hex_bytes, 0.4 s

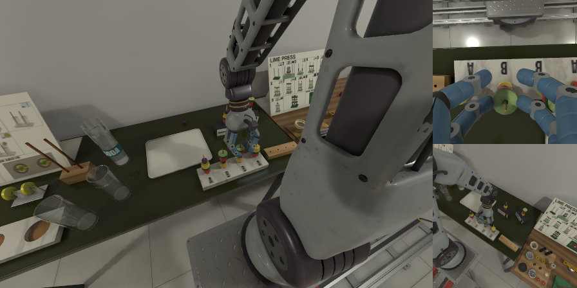R 93 396 329, 15 95 -27, -93 5 -36, 28, tips 18 -22 146, 18 22 146, -18 21 147, -18 -21 147. Base. Head -21 48. Camera 519, 0 75 66, 100 0 0

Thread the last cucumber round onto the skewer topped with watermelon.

800800800800800800AE48007DD800800822800800868809800796809800800800800800
